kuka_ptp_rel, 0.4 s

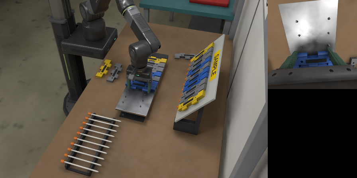R joints 41 52 62 0 66 50, 485 -458 86, 0 0 -100, -100 2 0, 88. Torso joints 480. Base. Camera 740 -1357 1009, -21 68 -70, 96 29 -1

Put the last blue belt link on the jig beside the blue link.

PTP_REL {A1 0.03, A2 0.70, A3 0.48, A4 -0.02, A5 -1.10, A6 0.48}
GRIP(103.5)
